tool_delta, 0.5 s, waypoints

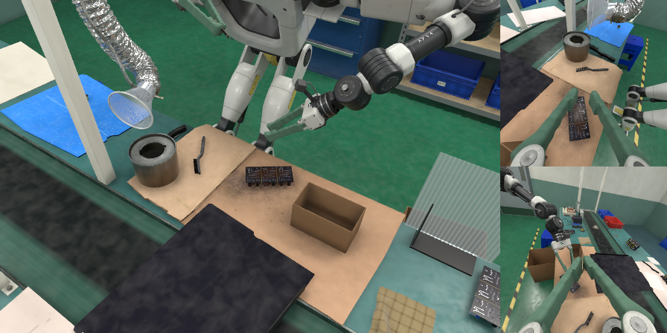R -81 454 921, 60 40 -69, -61 -32 -72, 0. L 62 715 826, -77 62 13, 22 6 97, 24. Camera 1658, 0 72 69, 100 0 0

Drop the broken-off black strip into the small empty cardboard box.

R500500500500500500500 L669502429472541542500
